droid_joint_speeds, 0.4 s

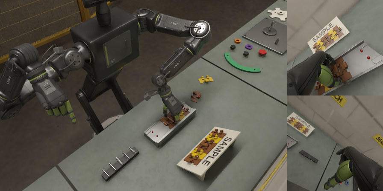R joints 34 83 27 121 97 -114 30, 296 -404 401, 0 0 -100, 100 0 0, 72, tips 15 -12 123, 15 106 124, 6 44 75, -10 40 66, -21 39 60. L joints 97 19 -123 118 43 -71 116, 425 34 50, -1 -1 -100, -100 0 1, 32, tips 15 -14 124, 15 -79 125, 6 -43 71, -10 -40 61, -22 -40 55. Torso joints 463. Base. Camera 872 -555 1066, -49 45 -75, 70 72 -3

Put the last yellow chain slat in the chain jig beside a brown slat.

[0.00, 0.00, 0.00, 0.00, 0.00, 0.00, 0.00, 0.25, 0.000, 0.000, 0.000, 0.000, 0.000, 0.000, 0.000, 0.000, 0.000, 0.000, 0.000, 0.000, 0.000, 0.000, 0.000, 0.21, 0.14, 0.02, 0.19, 0.16, -0.05, 0.01, 0.67, 0.000, 0.000, 0.000, 0.000, 0.000, 0.000, 0.000, 0.002, 0.004, 0.001, 0.001, 0.005, -0.001, 0.000, 0.004, 0.000, 0.000, 0.000, 0.000]
